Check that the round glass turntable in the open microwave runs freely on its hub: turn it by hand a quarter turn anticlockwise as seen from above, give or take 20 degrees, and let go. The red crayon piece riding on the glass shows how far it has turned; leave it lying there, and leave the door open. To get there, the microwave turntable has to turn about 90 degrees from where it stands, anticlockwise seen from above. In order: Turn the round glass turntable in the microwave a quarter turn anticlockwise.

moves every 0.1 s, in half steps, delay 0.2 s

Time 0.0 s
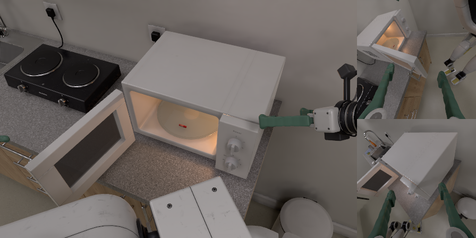C549 R556637368453566559588529538124e593613252 L381648344575565515480543412124e278621278

hold
R500494500e498484492 L500494500
R501482498e495456482 L500480500e505492503
R501466498502500501500e494432475 L501462498502500501500e509480501
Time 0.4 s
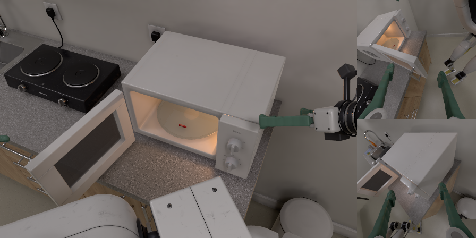C549 R556637368453565559588529538124e593613252 L381647344575565515480543412124e278621278

R501452498e496420476 L501450498e510464499
R501444498502500501500e498418480 L500442500502500501500e511456498
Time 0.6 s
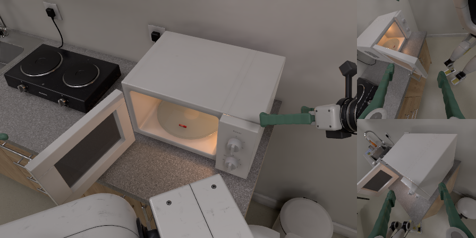C549 R557634368453565559588529538124e592609250 L381644344575565515480543412124e279620278

R501450498e502432485 L500450500e512458496
R500456500503500499500e506442487 L501456498502500501500e510458492
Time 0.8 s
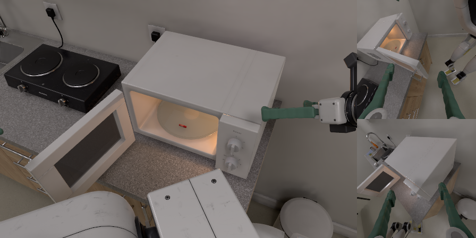C549 R557629367452565559588529538124e592600248 L381638344575565516480544412124e280616278

R500462500e509446489 L501460498e511458490
R501460498e511446490 L501458498e512454489
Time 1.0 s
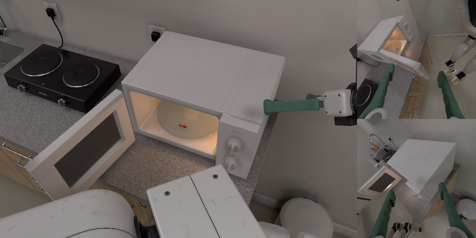C549 R557623367452565560587529539124e592592246 L381633344575565516480544413124e281611278

R501460498e513446491 L500460500e513454487
R500462500e513446494 L500464500e516456486
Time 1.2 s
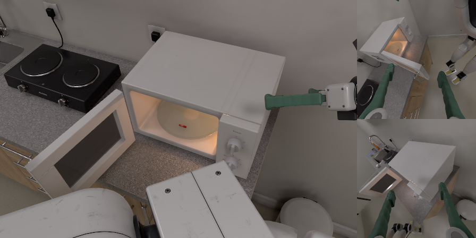C549 R557619367452564560588529539124e593586245 L381628343574565516480545413124e282607277

R500464500e517446496 L500466500e517456485
R499466502e518442497 L500466500e518456483
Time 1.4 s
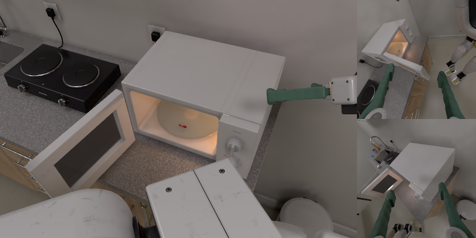C549 R557614367452564560588529539124e594580245 L381624343575565516480545413124e283602275

R499474502497500501500e521442501 L499476502498500499500e521460482
R498488503e517448506 L499494502e521472485
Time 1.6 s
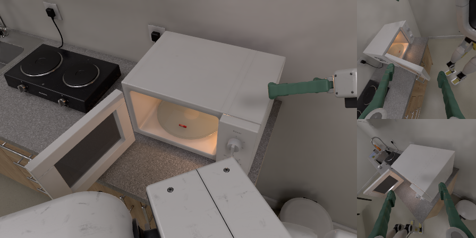C549 R557610367452564560588529539124e596574244 L381620343574565516480545413124e285597274

R500500504498500499500e508466505 L500506504496500500500
Re499484502
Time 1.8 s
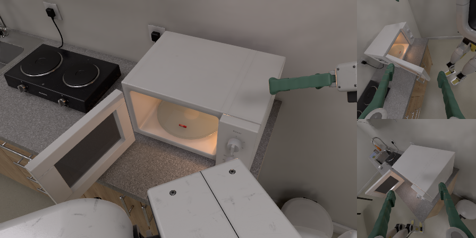C549 R557608367452565559587529539124e598568245 L381618343575564515480544413124e287592272

L499504502
R498494499500502500500
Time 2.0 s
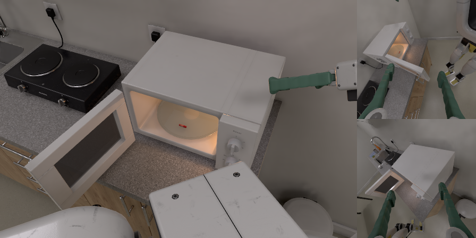C549 R557609368452566558587529539124e599564245 L381619344575565514480542412124e289591271

hold
R498502499500500500460
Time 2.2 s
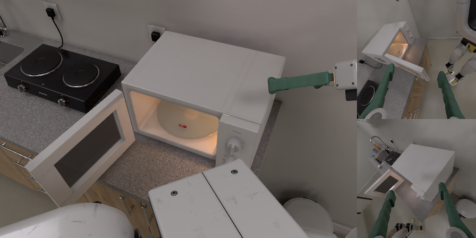C549 R556609368452566559588529538124e599563246 L381619344575565514480542412124e289592272

R489508502502498501460
R473518509502498501460
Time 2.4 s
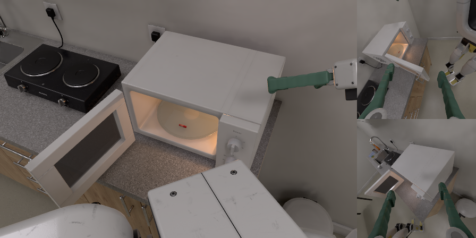C549 R556608368453566559588529538124e599563245 L381619344575565514480543412124e289591272

R451532514501498503460
R432544518501496503460
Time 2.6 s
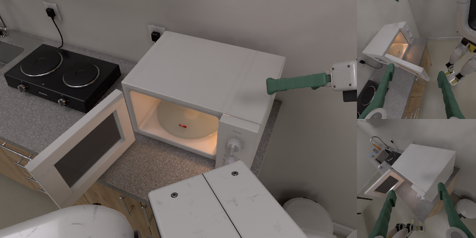C549 R555610368452565559587529539114e599563246 L381619344575565514480543412124e289591272

R421552521501494503460
R415556522500496504460 L500498500
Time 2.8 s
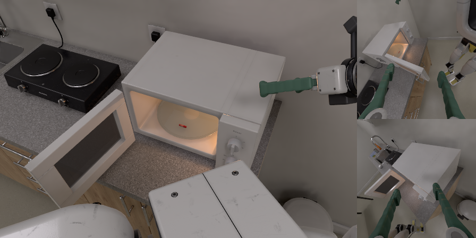C549 R549614370451565558587530539087e600565248 L381619344575565514480543412124e289591272

R412558523500496504460
R412556523499496502460
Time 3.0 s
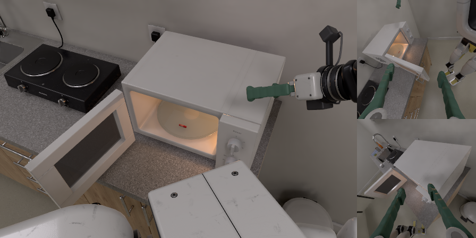C549 R540620372449564557586531541058e602567253 L381619344575565514480543412124e289591272

R412556523499498502464e510528582
R411556521499498502500
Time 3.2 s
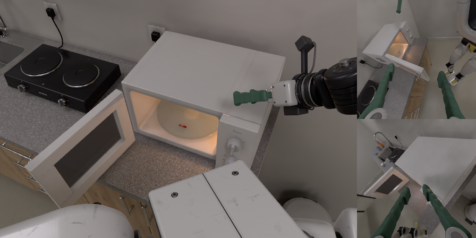C549 R530626375447564556584533542029e603569261 L381619344575565514480543412124e289591272

R413558521499500502500
R415560522
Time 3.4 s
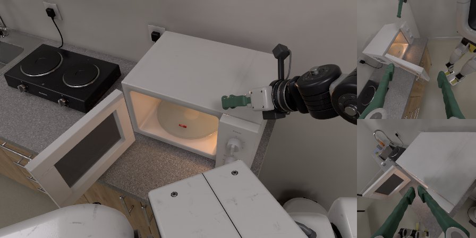C549 R521632377446564555584533543001e604572270 L381619344575565514480543412124e289591272

R418564521500504500500
R422568522501506498500
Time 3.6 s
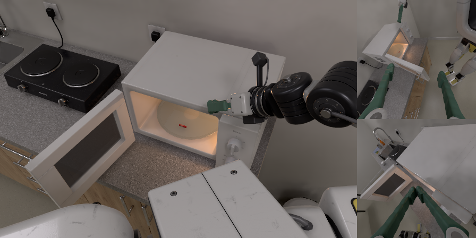C549 R512639380446564555584534543000e604575280 L381619344575565514480543412124e289591272

R428576523500510496500
R433578526504516493500
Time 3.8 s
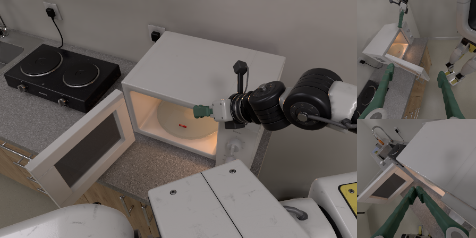C549 R503646382447564555584534542000e603578291 L381619344575565514480543412124e289591272

R440580531509524489500
R446580532511528486500
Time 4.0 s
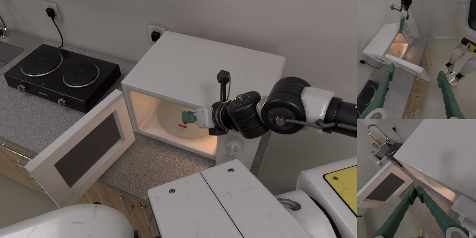C549 R495654385450565558587532538000e600583302 L381619344575565514480543412124e289591272

R452574531512530484500
R458568533514532485500e415580600
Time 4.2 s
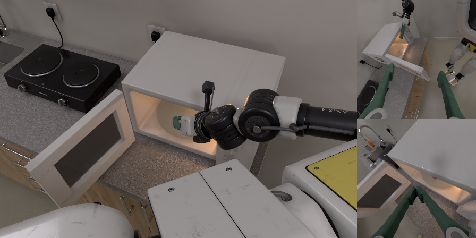C549 R489663388459565564591527531000e595590314 L381619344575565514480543412124e289591272

R464562534514532485500
R469556537514532485500
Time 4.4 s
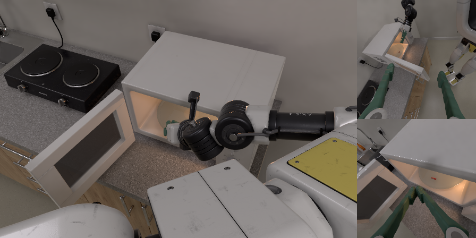C549 R484671391469564571595521522000e587599326 L381619344575565514480543412124e289591272

R472552541514532485500
R476550546517532485500
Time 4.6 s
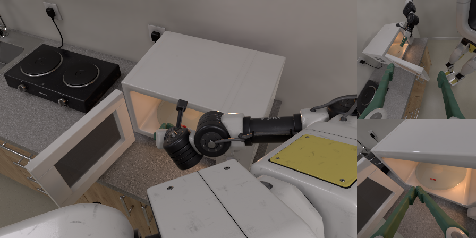C549 R480677395481562576598515512000e578607335 L381619344575565514480543412124e289591272

R481546552517530485500
R485536554517526487500
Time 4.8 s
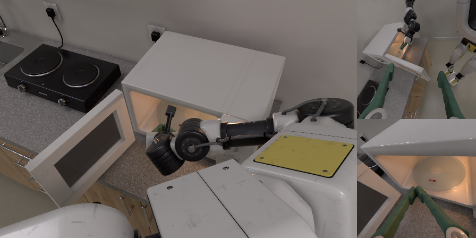C549 R477683399493558581599510502000e568615342 L381619344575565514480543412124e289591272

R492530542513520491500
R495516530508514495500
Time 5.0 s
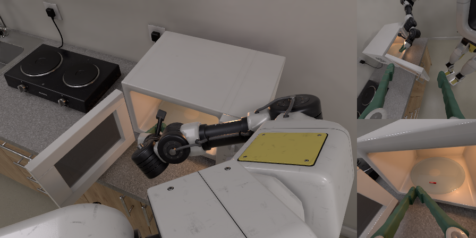C549 R475687405505553585600505492000e556619349 L381619344575565514480543412124e289591272

R499510516504508498500
R503506507
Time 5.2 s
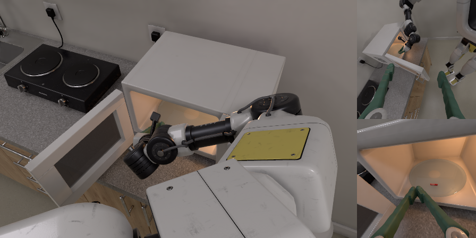C549 R474690409511549587599503485000e548621352 L381619344575565514480543412124e289591272

hold
R499500502
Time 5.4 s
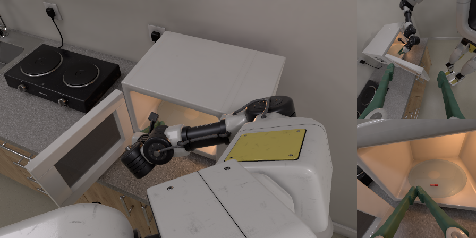C549 R474691410514548587599502483000e545623353 L381619344575565514480543412124e289591272

hold
hold
